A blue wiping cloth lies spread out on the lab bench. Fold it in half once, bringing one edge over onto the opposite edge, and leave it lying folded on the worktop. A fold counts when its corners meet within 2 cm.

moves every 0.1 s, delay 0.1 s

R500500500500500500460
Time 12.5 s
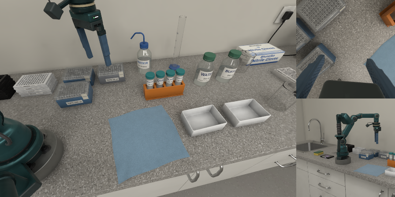C546 R458561354500600500583500445080

R502506492500499500460
R505514480500498500468
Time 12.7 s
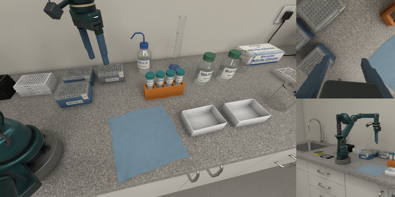C546 R459561353500600500583500445040

R510525466500497500500
R512533456500496500500
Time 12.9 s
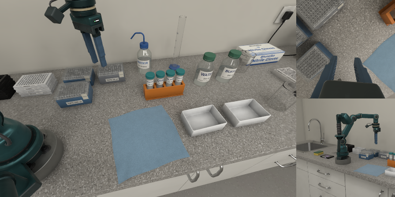C546 R460565349500600500584500446028

R514539451500495500500
R513543450500495500500
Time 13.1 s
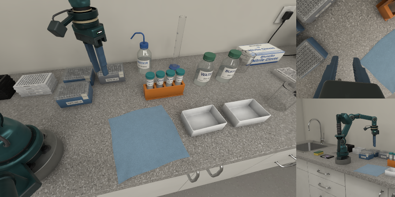C546 R462571341500600501585500448028

R513547452499495500500
R512551455499495500500
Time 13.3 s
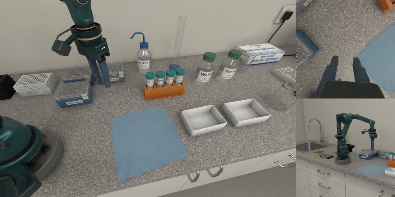C546 R464578334500600501587501450028

R510552462499495500500
R507550471499496499500
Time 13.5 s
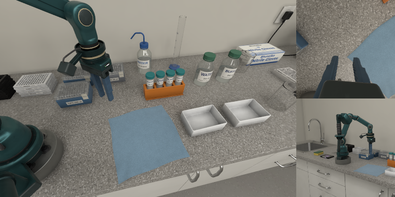C546 R466584328499600501588501452028

R505545480499497499500
R503537488
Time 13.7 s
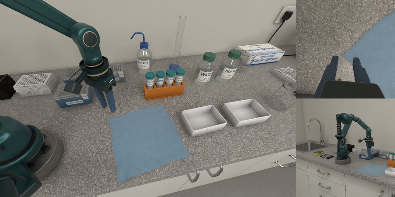C546 R467594323500600500589500455028

R501527494
R500515497
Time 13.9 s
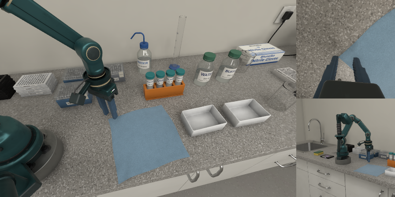C546 R467599322500600500589500455028

hold
hold
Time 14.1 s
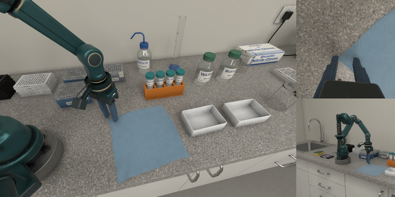C546 R467601321500600500589500455028

hold
R501500500
R503502498
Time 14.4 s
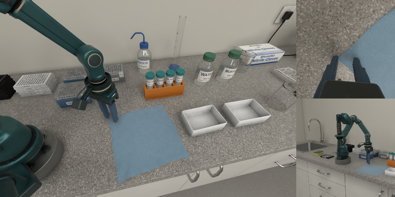C546 R467601321500600500589500455028

R505504497
R505507497501500501500
